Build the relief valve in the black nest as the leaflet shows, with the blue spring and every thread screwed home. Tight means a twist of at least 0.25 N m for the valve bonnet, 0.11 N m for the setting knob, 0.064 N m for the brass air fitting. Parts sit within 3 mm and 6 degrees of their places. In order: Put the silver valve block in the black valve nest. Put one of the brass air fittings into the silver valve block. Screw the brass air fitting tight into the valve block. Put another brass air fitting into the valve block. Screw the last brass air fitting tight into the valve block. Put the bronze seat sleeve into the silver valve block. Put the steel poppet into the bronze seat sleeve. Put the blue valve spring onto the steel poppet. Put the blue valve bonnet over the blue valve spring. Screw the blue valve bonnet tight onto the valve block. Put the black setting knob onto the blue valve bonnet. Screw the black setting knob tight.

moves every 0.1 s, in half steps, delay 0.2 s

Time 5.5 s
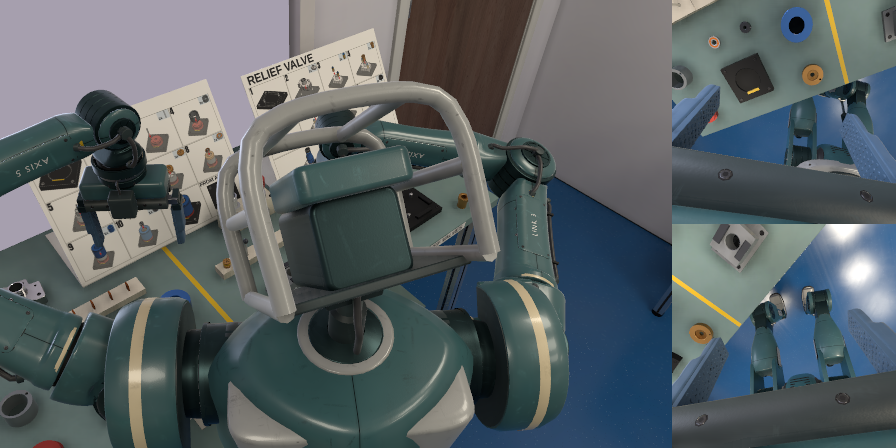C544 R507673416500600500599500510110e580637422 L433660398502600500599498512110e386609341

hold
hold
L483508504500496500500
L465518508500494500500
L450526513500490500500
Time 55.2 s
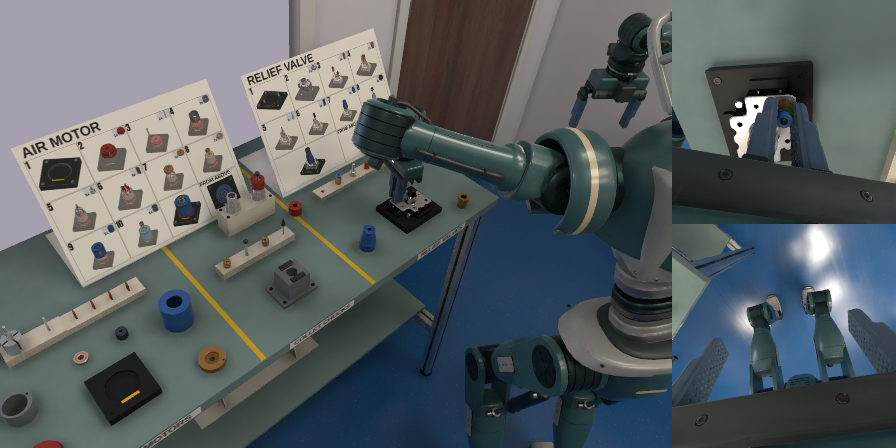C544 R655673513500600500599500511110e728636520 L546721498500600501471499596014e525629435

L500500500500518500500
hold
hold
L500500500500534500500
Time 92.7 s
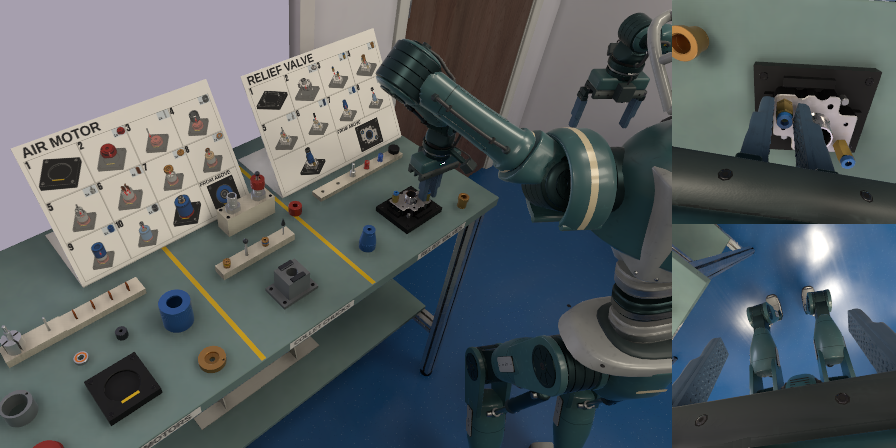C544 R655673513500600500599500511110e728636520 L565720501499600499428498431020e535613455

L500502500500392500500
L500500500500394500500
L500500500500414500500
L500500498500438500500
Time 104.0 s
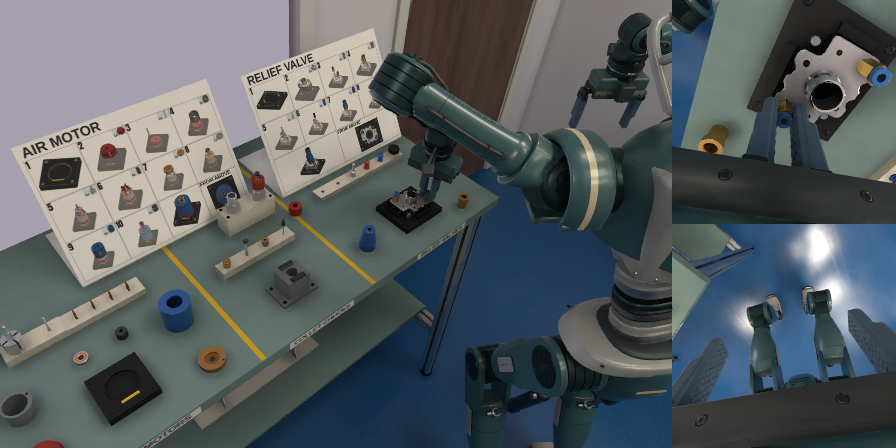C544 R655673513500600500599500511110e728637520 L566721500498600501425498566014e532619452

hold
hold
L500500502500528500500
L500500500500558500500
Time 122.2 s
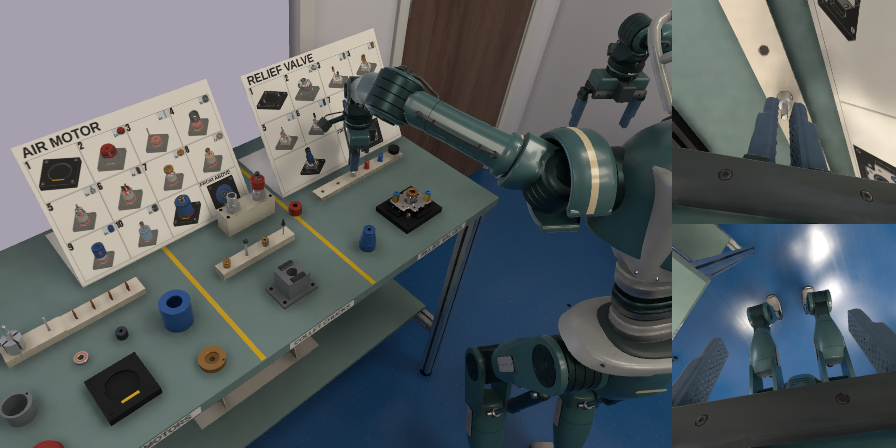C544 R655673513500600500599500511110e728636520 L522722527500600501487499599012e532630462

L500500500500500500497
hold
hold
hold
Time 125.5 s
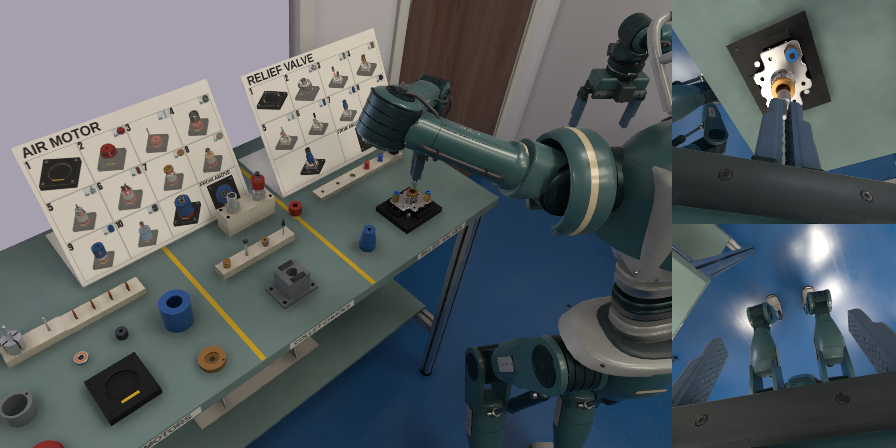C544 R655673513500600500599500511110e728636520 L556704499500600501487498599005e527623435

L499508498
L498510500
L500512500
L502512500
L500510500
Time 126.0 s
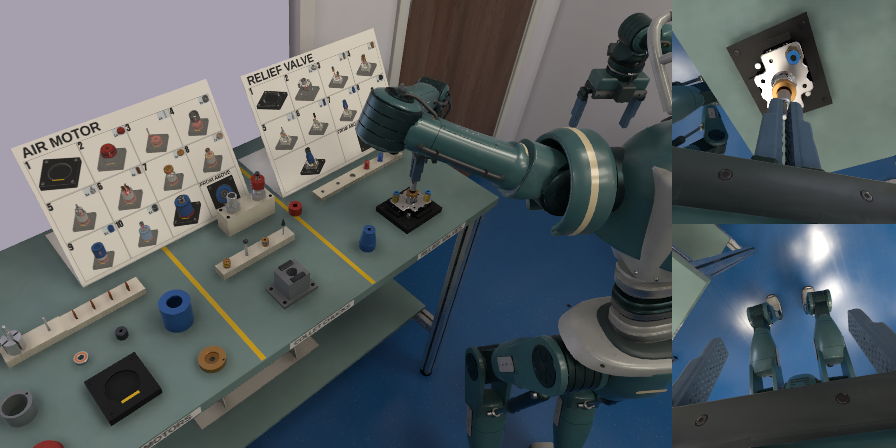C544 R655673513500600500599500511110e728636520 L556706499500600502487498599005e527624435

L500508500
L500508500
L500506500
hold
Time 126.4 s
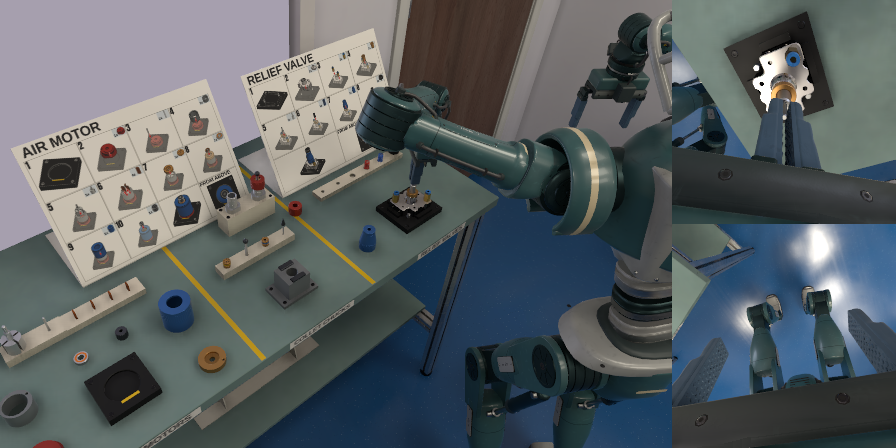C544 R655673513500600500599500511110e728636520 L556708499500600501487498599005e527624436

hold
hold
L500502500
L500506500
L500510500
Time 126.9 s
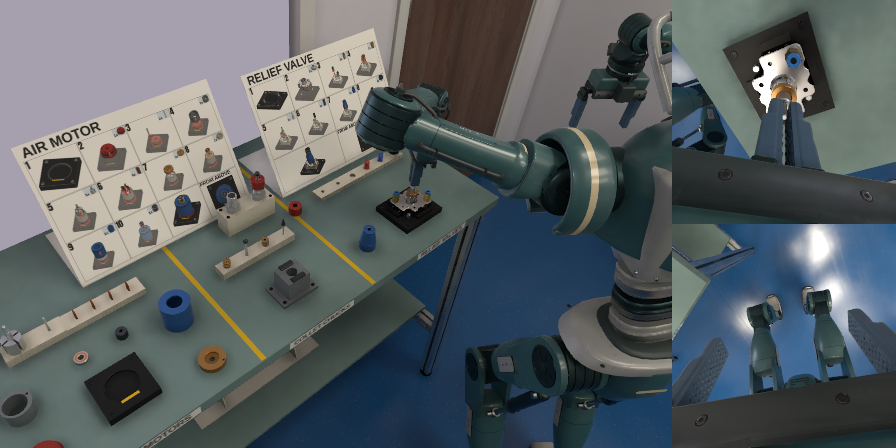C544 R655673513500600500599500511110e728636520 L556709499500600502487498599005e527625436

L500512500
L500514500
L500512500
L500508500
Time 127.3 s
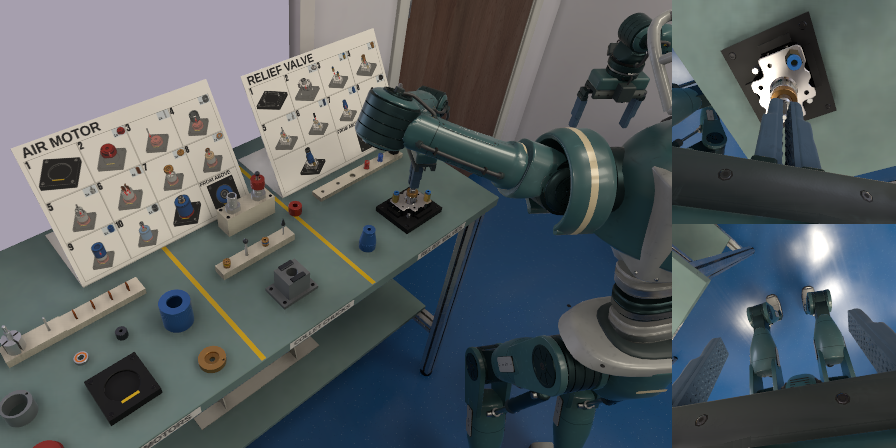C544 R655673513500600500599500511110e728636520 L556712499500600501487498599005e526625437

L500506500
L500504502
hold
L500500500
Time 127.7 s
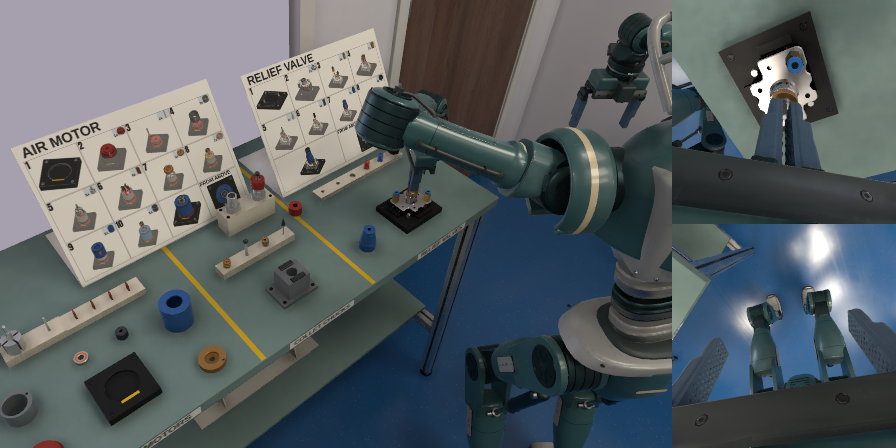C544 R655673513500600500599500511110e728636520 L556713499500600502487498599005e526625438

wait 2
L500502500
L500504500
L500506500
hold
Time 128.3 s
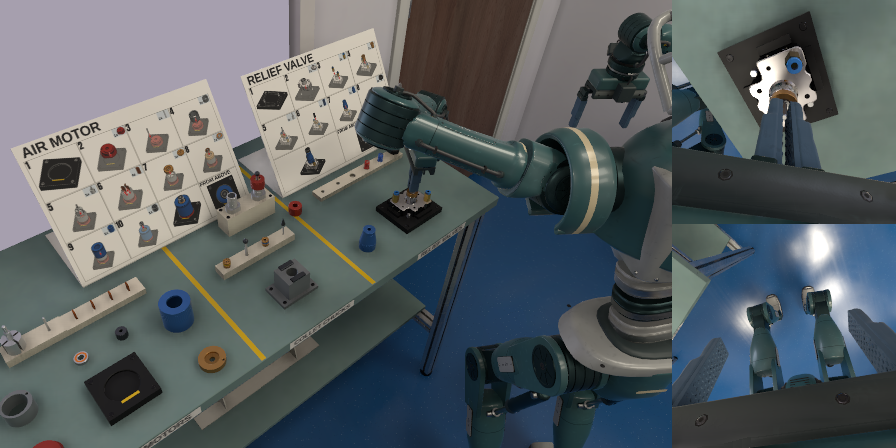C544 R655673513500600500599500511110e728636520 L556714499500600502487498599005e526625438

L500504500
L500506500
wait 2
L500504500500500500490
L500502500500500500514
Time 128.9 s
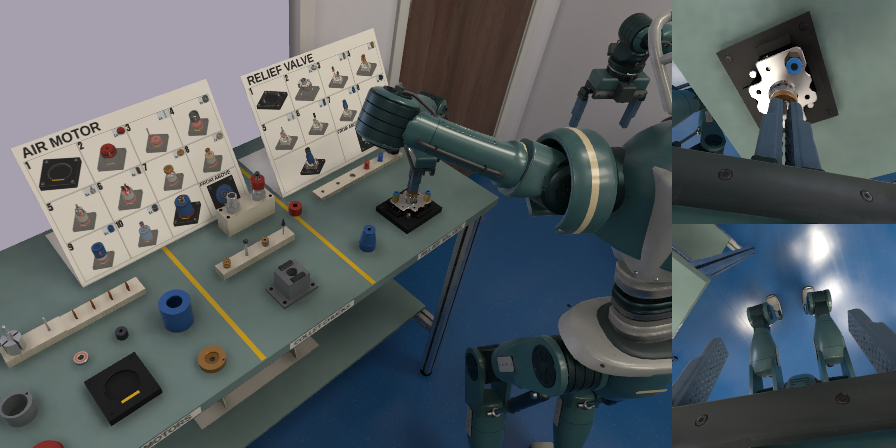C544 R655673513500600500599500511110e728636520 L556714499499600502487498599005e527625439

L500500500500500500513
hold
hold
hold
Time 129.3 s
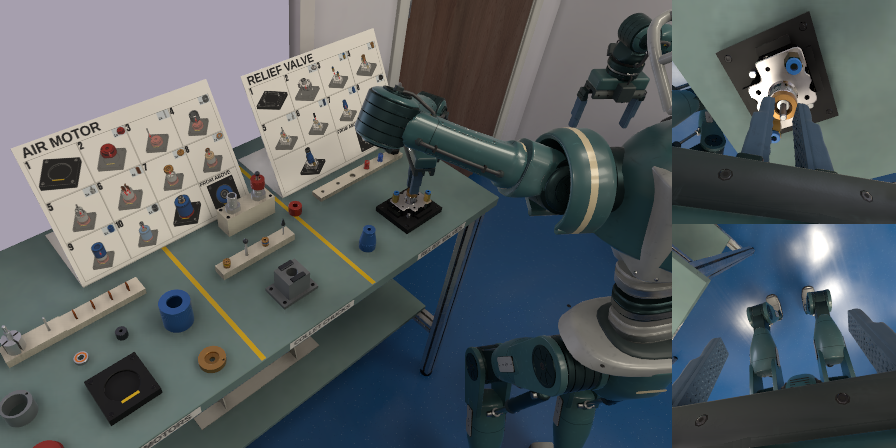C544 R655673513500600500599500511110e728636520 L556714499499600502487498599018e527625439

hold
L500488500
L500474502500500500506
L497472514
L490476524500500500505
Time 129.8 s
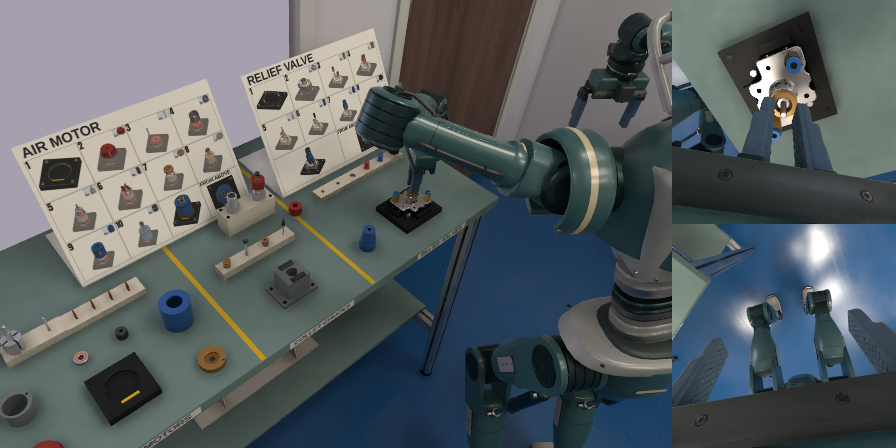C544 R655673513500600500599500511110e728636520 L556711499499600502487498599018e527625437

L485486537
L485496546500500500506
L484506548
L484510548
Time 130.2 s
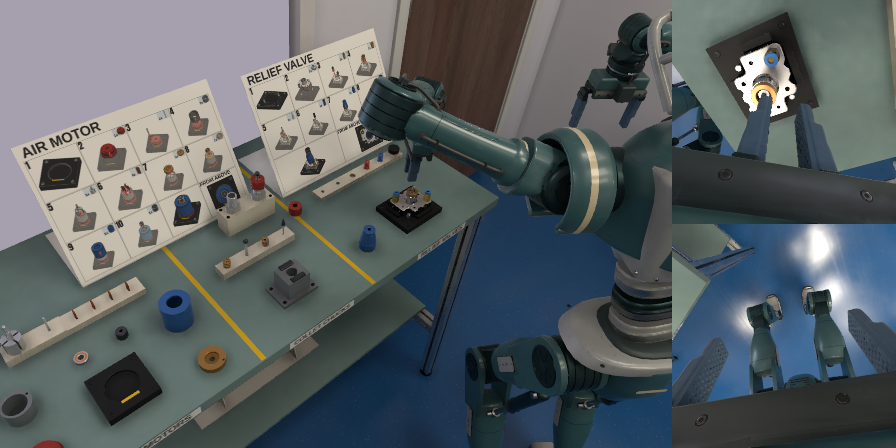C544 R655673513500600500599500511110e728636520 L553708506499600502487498599024e528621443

L484512548
L484512550
L484510550
L484510548500500500505
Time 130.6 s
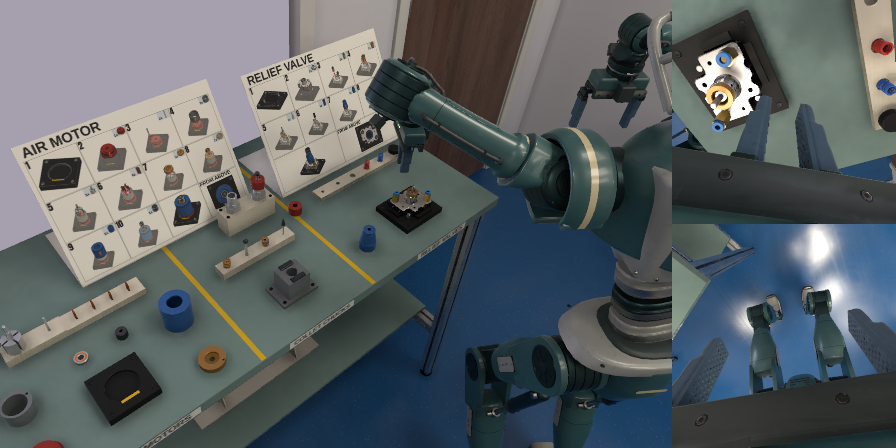C544 R655673513500600500599500511110e728636520 L550711517499600501487499599024e532620453

L484510548
L484510548502500500503
L484510548
L484510548
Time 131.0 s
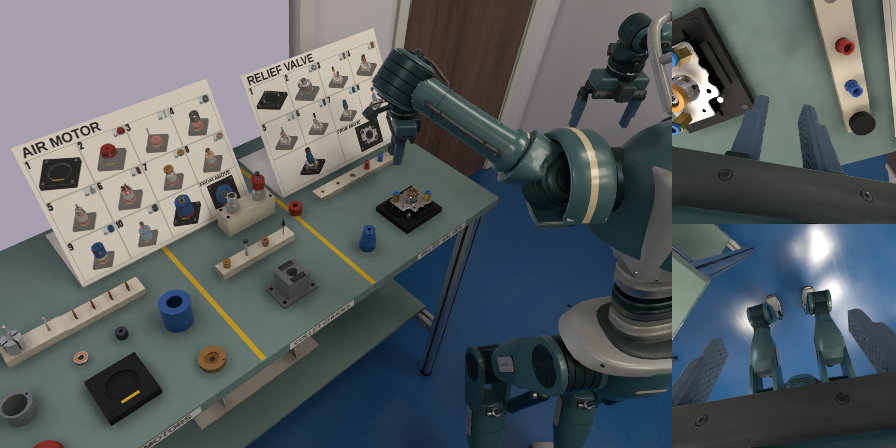C544 R655673513500600500599500511110e728636520 L546713527499600501487499599027e535621463

L482510547
L483512545
L486522542
L487530536500500500504
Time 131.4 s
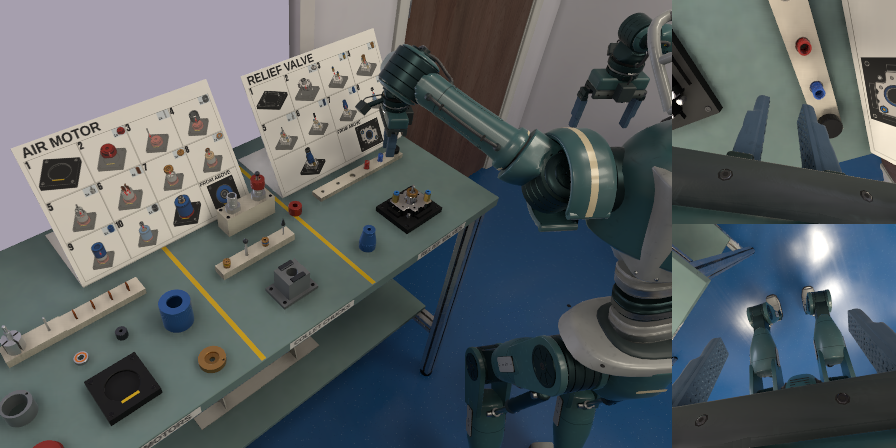C544 R655673513500600500599500511110e728636520 L543715537499600502487498599027e539624471

L491526527
L494516517500500500497
L498506510
hold
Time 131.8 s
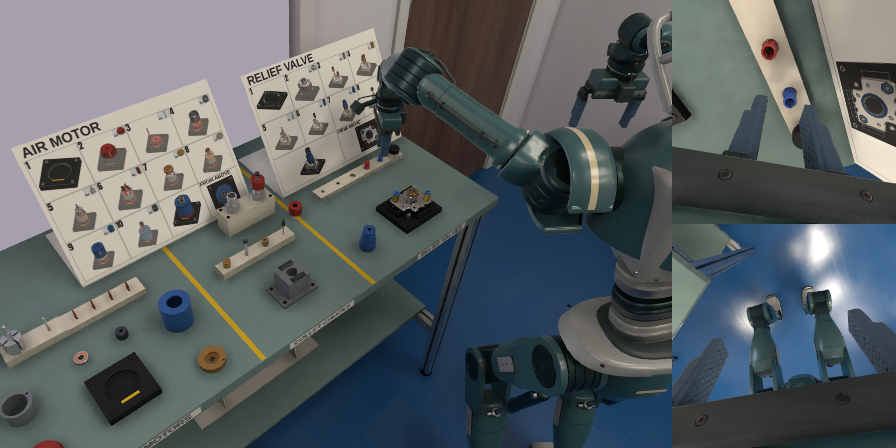C544 R655673513500600500599500511110e728636520 L541720543499600501487499599028e542629478

hold
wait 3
L498506500500500500503
L496512499500500500496
L498520500e512498511
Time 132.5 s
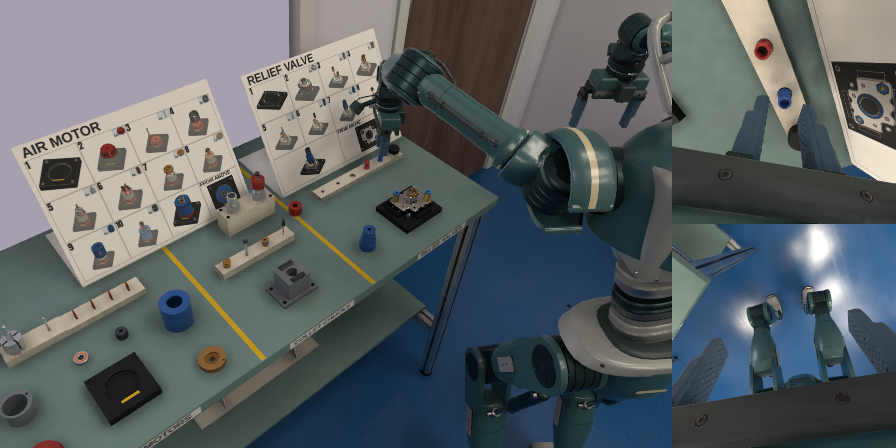C544 R655673513500600500599500511110e728636520 L541720544499600501487499599029e542629478

L500522500e518492519
L501520502e520492519
L500518500e517494516
hold
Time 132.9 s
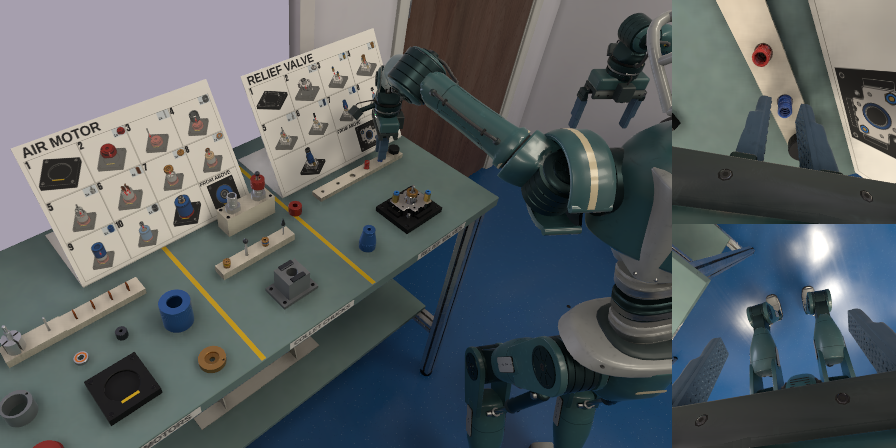C544 R655673513500600500599500511110e728636520 L540724544499600501487499599024e545629481

L500502500
hold
hold
L500500502500500500497
hold
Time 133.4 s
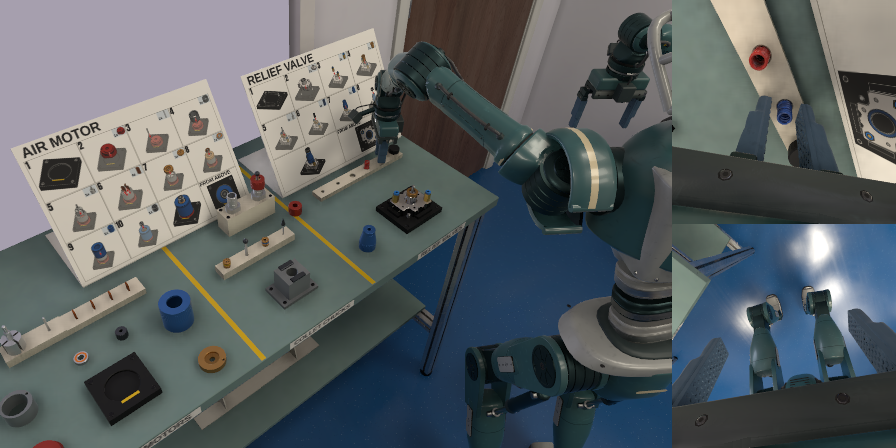C544 R655673513500600500599500511110e728636520 L540726544499600501487499599024e546628482

L500500500500500500497
hold
L498500500500500500497
hold
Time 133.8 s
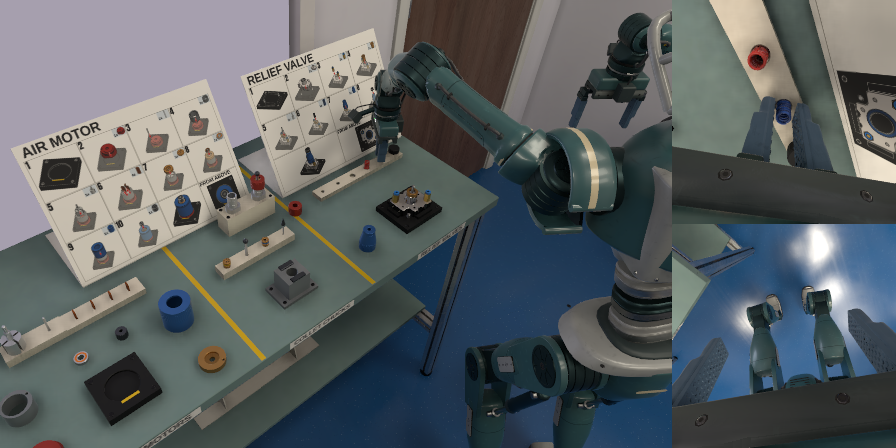C544 R655673513500600500599500511110e728636520 L540726544499600501487499599018e546629483

L500500500500500500497
hold
L500500500500500500497
hold
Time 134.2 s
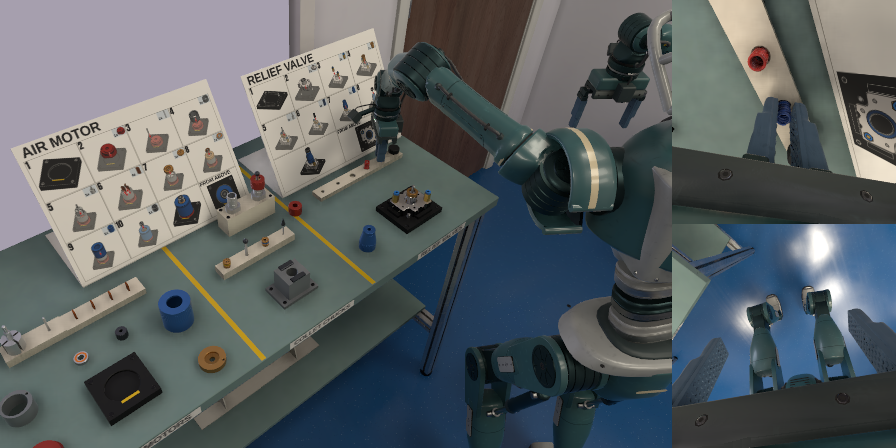C544 R655673513500600500599500511110e728636520 L540726544499600501487499599013e546629482

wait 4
L500486500
L500474500
L503462495
L505456487
L507454481
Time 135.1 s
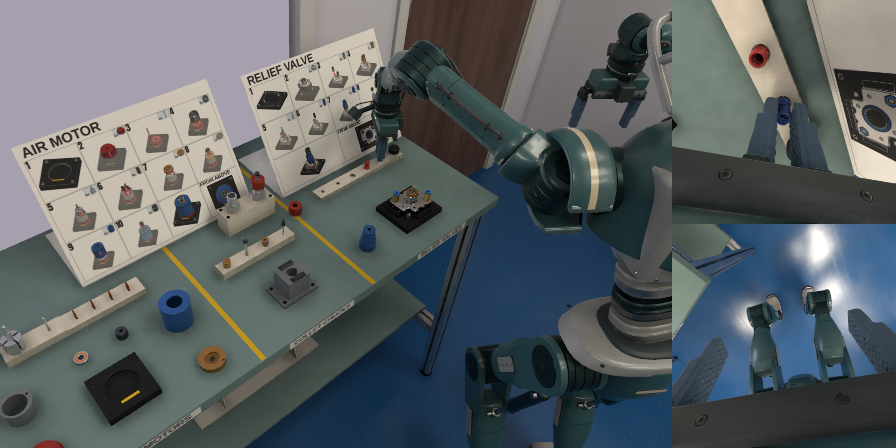C544 R655673513500600500599500511110e728636520 L540723544499600501487499599013e545626481

L510458476
L512468468500500500500
L514476460
L515484454
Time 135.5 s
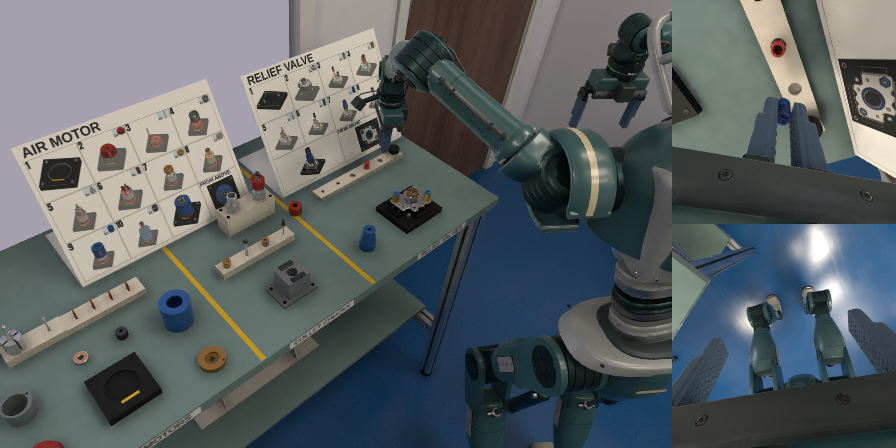C544 R655673513500600500599500511110e728636520 L542713539499600502487498599013e544618474

L515486454
L515486454
L515486454
L513486454
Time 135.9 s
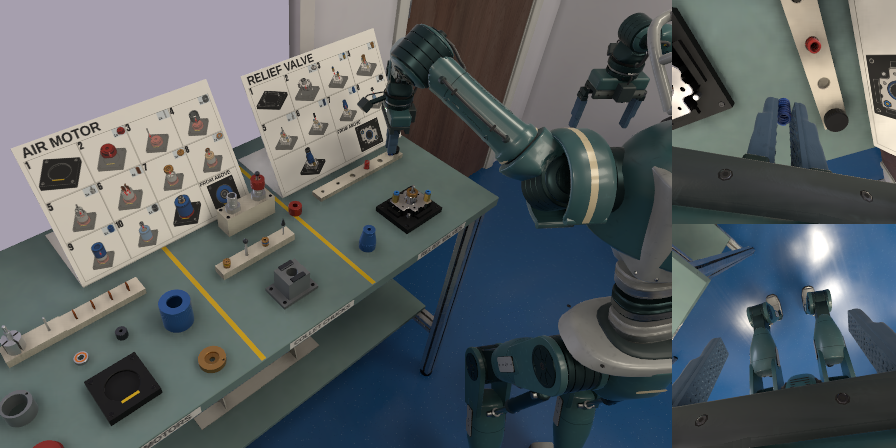C544 R655673513500600500599500511110e728636520 L545710531499600502487498599013e542614468

L515486454
L516486452e499476463
L518484453
L518484453
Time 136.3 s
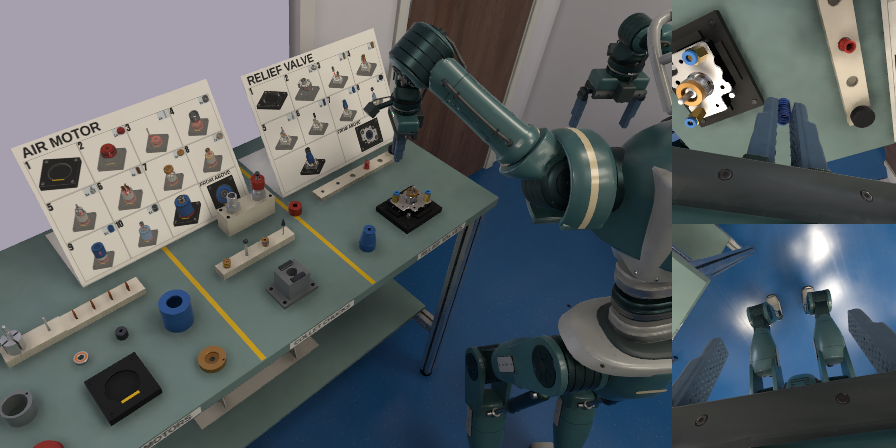C544 R655673513500600500599500511110e728636520 L548707520499600502487498599013e540608458

L516486452
L516490452
L515494454
L518500453
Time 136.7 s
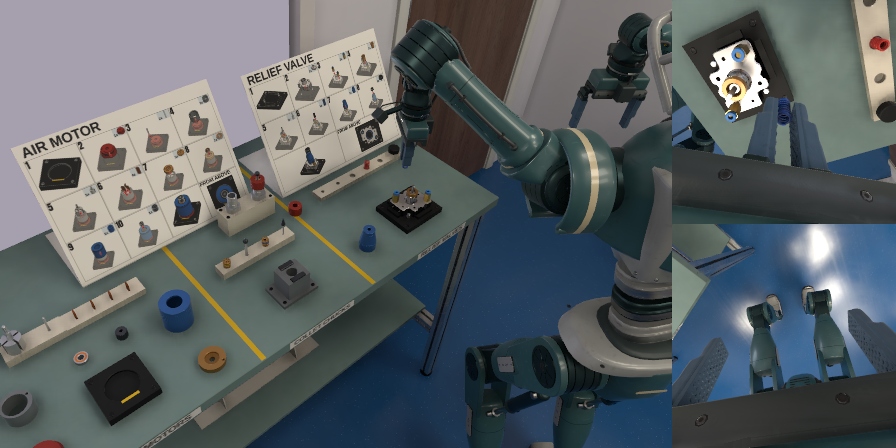C544 R655673513500600500599500511110e728636520 L552704509499600502487498599013e539604449

L517504455
L511506470
L506508485
hold
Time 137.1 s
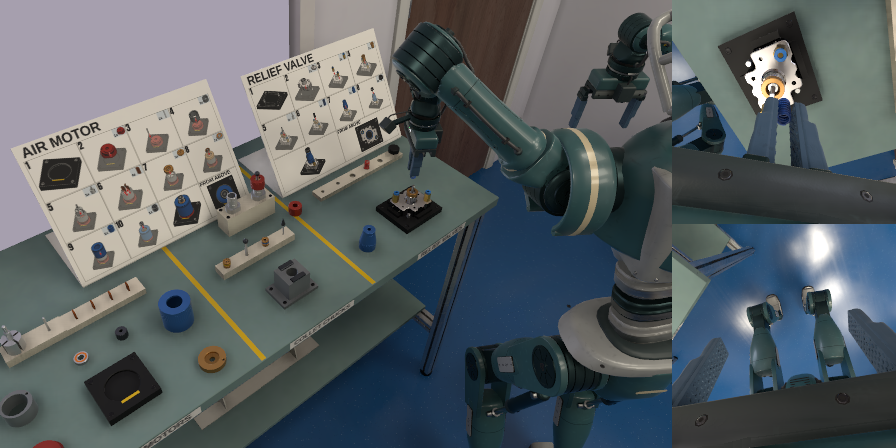C544 R655673513500600500599500511110e728636520 L555704500499600502487498599013e539602443

hold
hold
L500504502
L497506503
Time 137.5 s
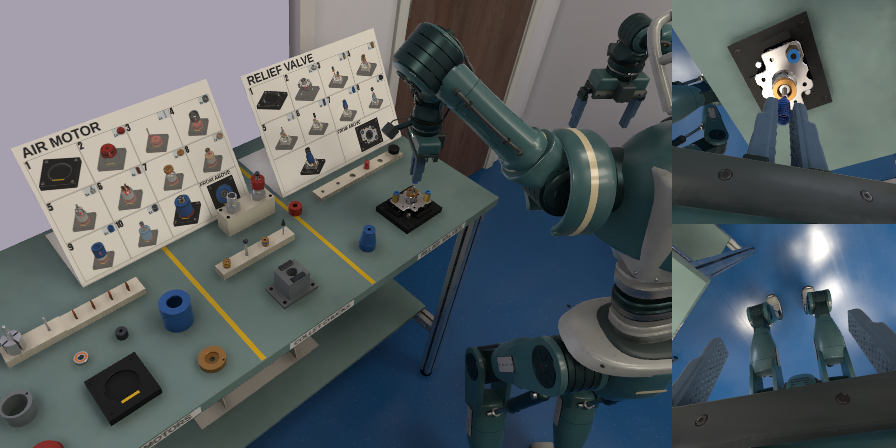C544 R655673513500600500599500511110e728636520 L556705499499600502487498599013e539602443

L498508501
L498508500
L500510500
L500508502
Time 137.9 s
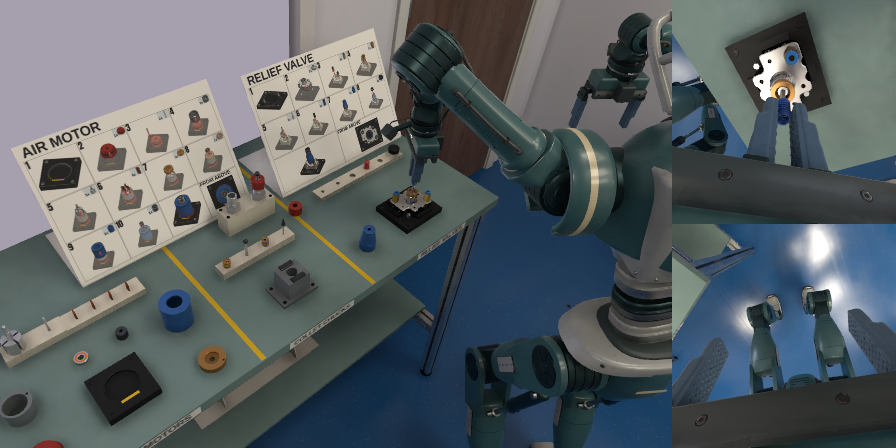C544 R655673513500600500599500511110e728636520 L555706499499600502487498599013e539603444

L500508500
L500508500
hold
hold
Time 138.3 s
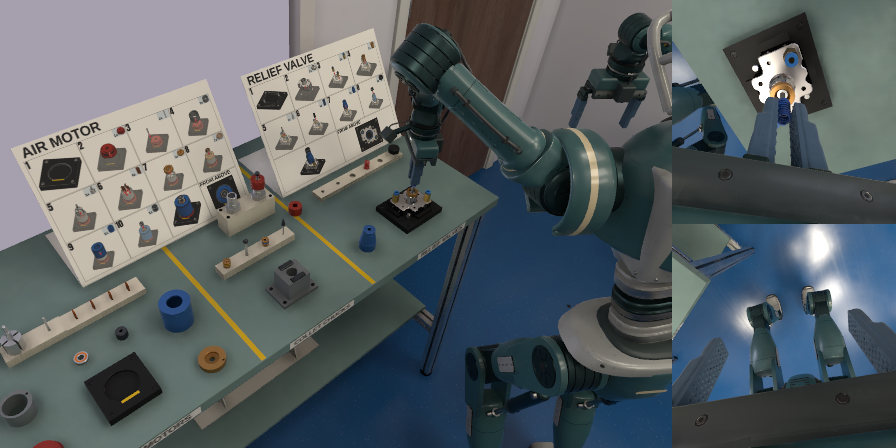C544 R655673513500600500599500511110e728636520 L555708499499600501487499599013e539603445

hold
L500502500
L500506500
L500510500
L500512500e503500511
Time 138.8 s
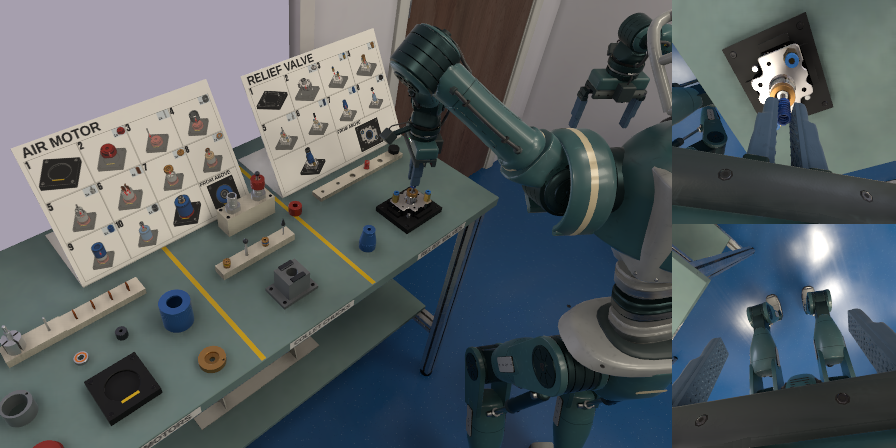C544 R655673513500600500599500511110e728636520 L555709499499600502487498599013e539604446

L500514500
L500512500
L500508500
L500506500
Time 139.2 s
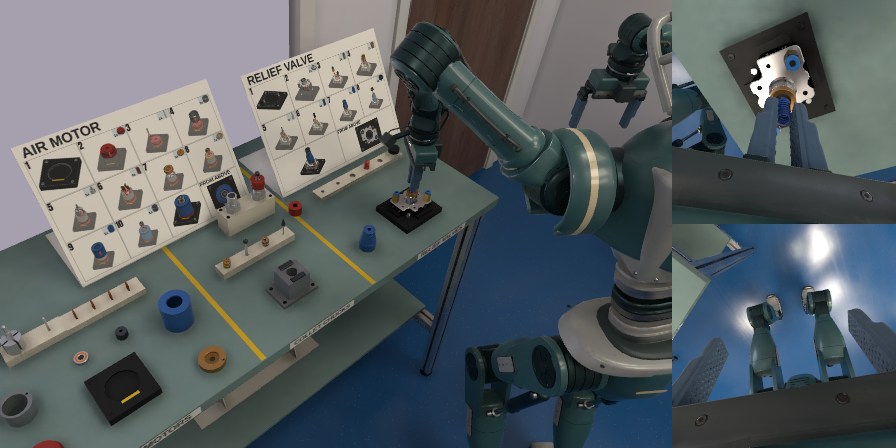C544 R655673513500600500599500511110e728636520 L555711499499600501487498599013e539604448

L500506500
L500506500
hold
hold
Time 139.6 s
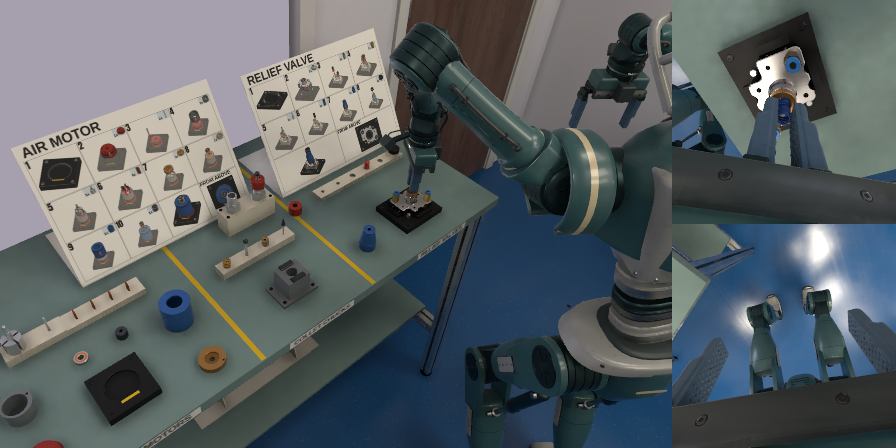C544 R655673513500600500599500511110e728636520 L555713499499600502487498599013e539604449

L500500500500500500494
L500500500500500500513
hold
hold
hold
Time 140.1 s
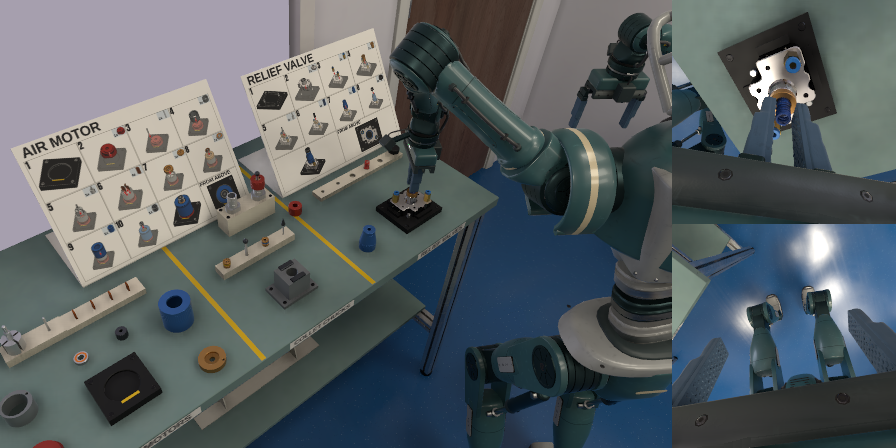C544 R655673513500600500599500511110e728636520 L555713499499600502487498599026e539604449

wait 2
L500488500
L498476500500498500505
L497472497500492500500
L492474492500486500500
